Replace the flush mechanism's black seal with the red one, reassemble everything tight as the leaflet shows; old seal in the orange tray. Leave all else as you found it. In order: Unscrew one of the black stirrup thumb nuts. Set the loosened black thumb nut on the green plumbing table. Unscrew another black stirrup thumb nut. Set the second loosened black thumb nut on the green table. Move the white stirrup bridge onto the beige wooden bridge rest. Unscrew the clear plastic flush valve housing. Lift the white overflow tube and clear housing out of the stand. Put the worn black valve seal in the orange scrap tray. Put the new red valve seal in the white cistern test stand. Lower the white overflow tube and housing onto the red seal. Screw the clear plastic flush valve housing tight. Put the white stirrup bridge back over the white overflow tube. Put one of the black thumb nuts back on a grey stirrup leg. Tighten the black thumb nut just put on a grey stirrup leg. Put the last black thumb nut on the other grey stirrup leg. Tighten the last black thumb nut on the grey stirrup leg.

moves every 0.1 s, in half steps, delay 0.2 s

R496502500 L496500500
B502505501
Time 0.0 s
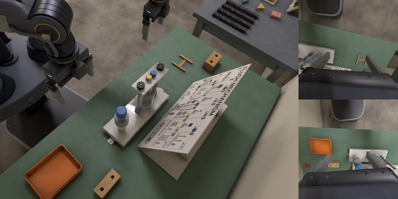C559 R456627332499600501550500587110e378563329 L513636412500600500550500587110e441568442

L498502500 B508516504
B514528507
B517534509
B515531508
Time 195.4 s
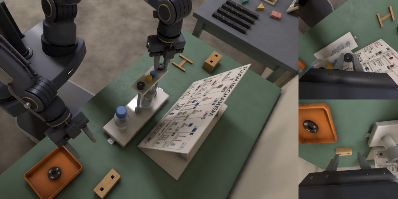C559 R463665298544583466561500579055e391561346 L520637367500600500598500518024e466577424

L498506502500624500500e518514514
L498506500500624500500
L498506500500624500500
L498506500500624500500
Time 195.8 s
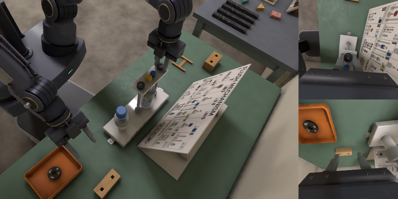C559 R463665298544583466561500579055e391561346 L520637367500600500575499434024e470579427

L498506500500626500500
L496506500500616500514
L496506500500574500509
L498506502500530500500
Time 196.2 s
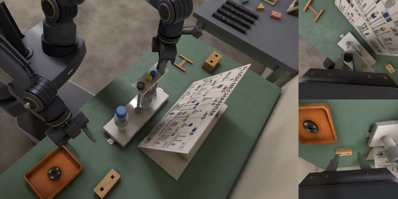C559 R463665298544583466561500579055e391561346 L520637367500600499496499400024e473582429

hold
hold
hold
hold
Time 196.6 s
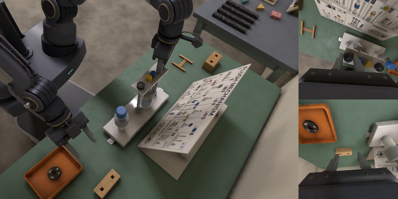C559 R463665298544583466561500579055e391561346 L520637367500600499463499407034e474583430

hold
L496502500500452500500
L496500500500404500500
L496500500500384500500
L498500500500382500500
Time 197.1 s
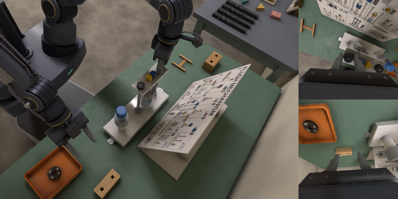C559 R463664298544583466561500579055e391561346 L520638367500600499466499406033e474583430

L498500500500380500500
L498500502500382500500
L498500502500378500500
L498502502500380500500
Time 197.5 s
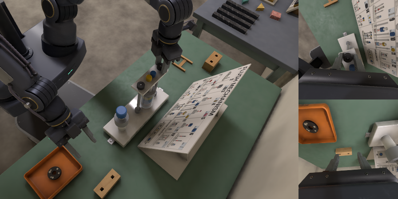C559 R463665298544583466561500579055e391561346 L520638366500600499556500417033e471580427

L496500502500382500500
L496500502500380500500
L496500502500382500500
L496500500500382500500
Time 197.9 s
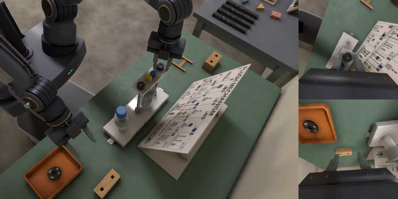C559 R463665298544583466561500579055e391561346 L520637366500600500599500490033e468578425

L498502500500380500500
L498502500500382500500
L498502502500380500500e492496488
L498500502500380500500
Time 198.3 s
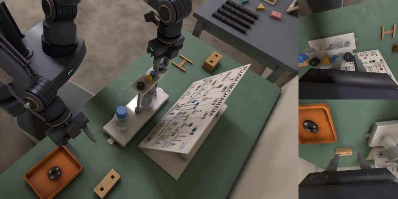C559 R463665298544583466561500579055e391561346 L520637366501600500573500569033e465576422

L498502502500382500500
L496502500500380500500
L496502500500382500500
L496500502500382500500
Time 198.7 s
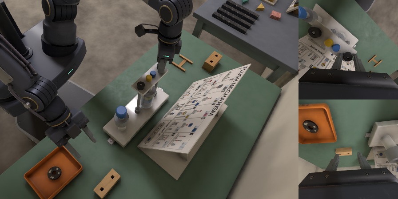C559 R463665298544583466561500579055e391561346 L521637366500600501495500600033e462575419

L498500502500380500500
L498500500500388500483
L498502500500424500500
L498502502500466498500
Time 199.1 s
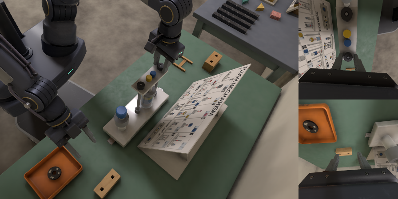C559 R463665298544583466561500579055e391561346 L520637367499600501421499561033e459574416

hold
hold
L498500502500500500500
hold
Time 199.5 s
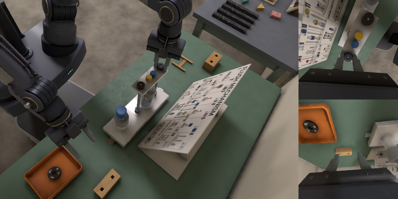C559 R463665298544583466561500579055e391561346 L520637367500600500405500530025e458574414

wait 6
L498498502500548500500
L498498502500596500500
L496498502498618500500
L496498502498618500500
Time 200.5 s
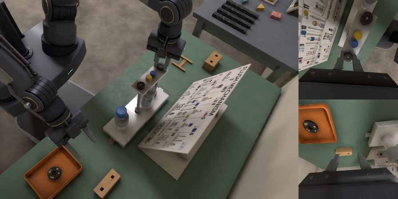C559 R463665298544583466561500579055e391561346 L520637367499600501409499542025e459574415

L496498502500618500500
L496498502500620500500
L496498502500618500500
L496498502500620500500
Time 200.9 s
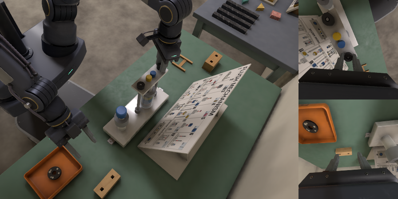C559 R463665298544583466561500579055e391561346 L520637366500600500473500596025e461575419

L496498502500622500500
L496498502500620500500
L498498502500620500500
L498498502500618502500
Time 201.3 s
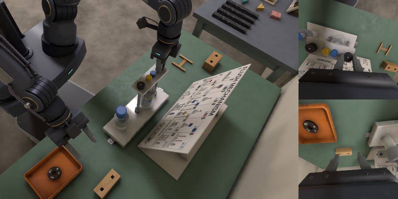C559 R463665298544583466561500579055e391561346 L520637366501600500555499583025e464576422

L498498502500620500500
L498500502500620500500
L498500504500618500500
L498500504500620500500
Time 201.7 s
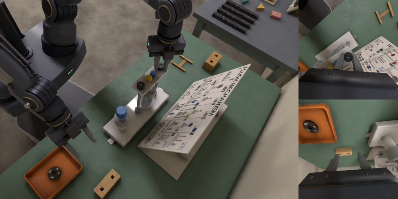C559 R463665298544583466561500579055e391561346 L520637366501600500599499511025e467577425

L498500504500622500500
L498500504500620500500
L498500504502620500500
L498500502502622500500
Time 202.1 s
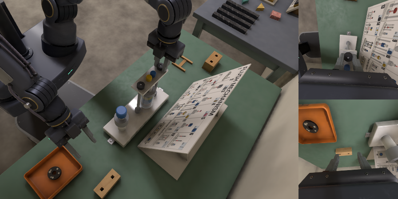C559 R463665298544583466561500579055e391561346 L519637366500600499580499440025e470579427

L498500502500620500500
L498500502500614500515
L498500502500572500509
L498500502502528500500
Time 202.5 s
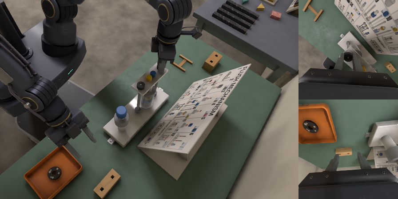C559 R463665298544583466561500579055e391561346 L520637367500600499495499400025e472581430

hold
L496504500
hold
hold
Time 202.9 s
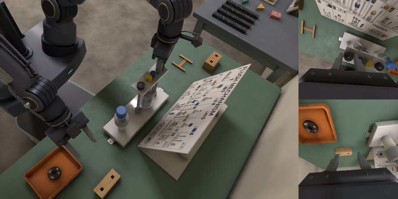C559 R463665298544583466561500579055e391561346 L520637367500600500463500407034e474582430

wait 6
L498502500
hold
hold
hold
L498502500500452500500e498500496
L498502500500404500500
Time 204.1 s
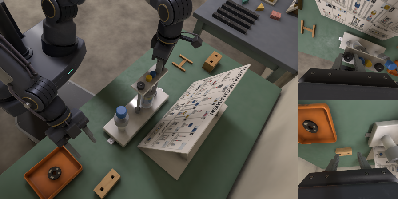C559 R463665298544583466561500579055e391561346 L520637367500600500463500407034e474582430

L496502500500384500500
L496500500500382498500
L498500502500380498500
L498500502500382500500
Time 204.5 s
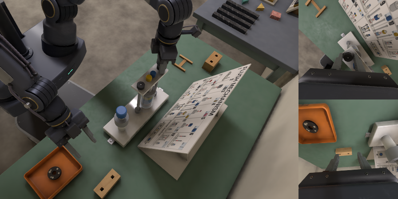C559 R463665298544583466561500579055e391561346 L519637366500600500528500404034e473582429

L498502502500380500500
L498502500500380500500
L496500500500380500500
L498500502500380500500
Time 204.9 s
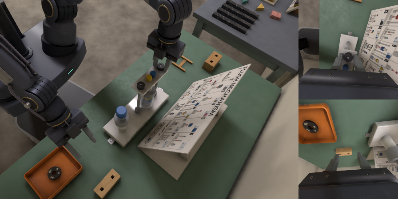C559 R463665298544583466561500579055e391561346 L519637366500600500591500458034e469579426

L498502502500382500500
L498502502500380500500
L496500500500380500500
L496500500500380500500
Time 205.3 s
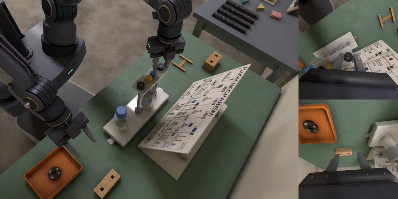C559 R463665298544583466561500579055e391561346 L520637366500600500595500532034e466577424

L498502502500382500500
L500502502500382500500
L498502502500382500500
L498502502500380500500
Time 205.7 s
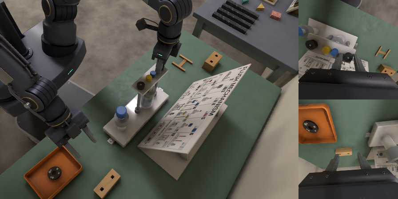C559 R463665298544583466561500579055e391561346 L520637366500600500527500596034e463576421

L496502502500380500500
L496500500500382500500
L498502500500382500500
L498502500500388500483
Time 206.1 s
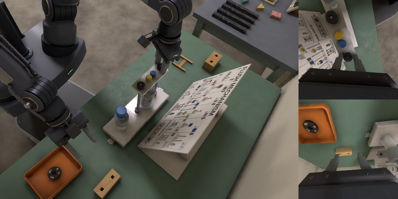C559 R463665298544583466561500579055e391561346 L520637367500600500444500583034e460574418

L498502502500426500500
L498500502500466500500
L498502502500490500500
hold
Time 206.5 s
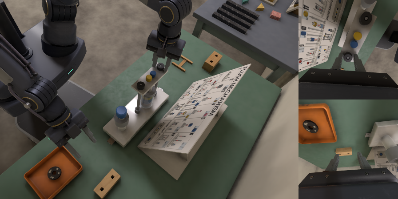C559 R463665298544583466561500579055e391561346 L520637367499600500405499532034e458574414

hold
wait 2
L498502502500548500500
L498502502500598500500
L498502502500622500500
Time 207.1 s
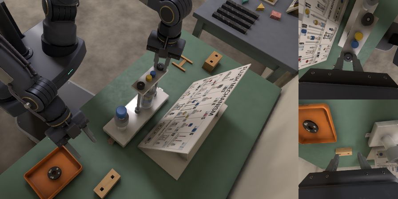C559 R463665298544583466561500579055e391561346 L520637367499600500405500530025e458574414

L498504502500620500500
L498502502500620500500
L498502502500622500500
L498502502500620500500
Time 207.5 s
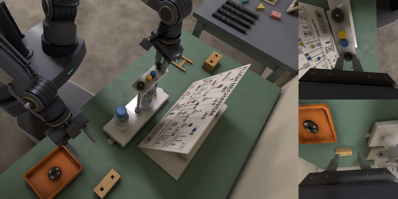C559 R463665298544583466561500579055e391561346 L520637366500600500452500588025e460575417

L498502502500620500500
L498502502500620500500
L498502500500618500500
L498502500500620500500
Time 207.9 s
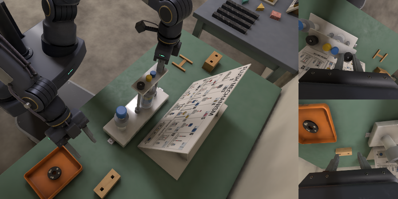C559 R463665298544583466561500579055e391561346 L520637366500600501537500593025e463576420

L498504500498620500500
L498504502498622500500e518510518
L498504502500620500500
L498504502500622500500
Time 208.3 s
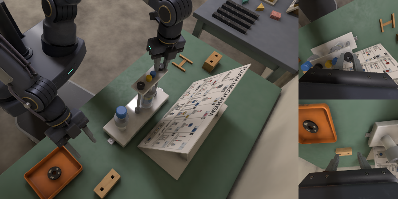C559 R463664298544583466561500579055e391561346 L520637366500600500595500532025e466577423

L498504502500618500500
L498504500500620500500
L498504500500620500500
L498504502500620500500
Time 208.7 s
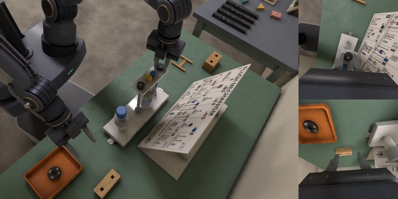C559 R463665298544583466561500579055e391561346 L519637366501600500586500449025e469579427

L498504502500618500500
L498504502500620500500
L496504500500614500515
L496504500500574500509
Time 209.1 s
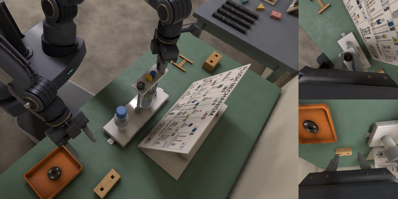C559 R463665298544583466561500579055e391561346 L520637367500600500517500401025e472581429

hold
hold
hold
L498500502
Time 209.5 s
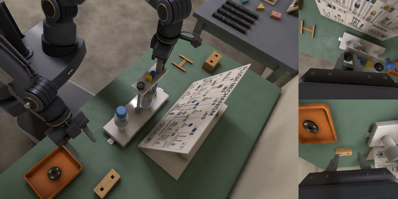C559 R463665298544583466561500579055e391561346 L520637367500600499463500407025e474583430

L498500502500500500500
hold
hold
L498502500500452500500
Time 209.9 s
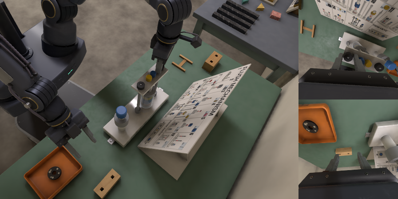C559 R463665298544583466561500579055e391561346 L520637367500600499463500407034e474583430

L498502500500404500500
L498500500500384500500
L498500500500380500500
L498500500500382500500
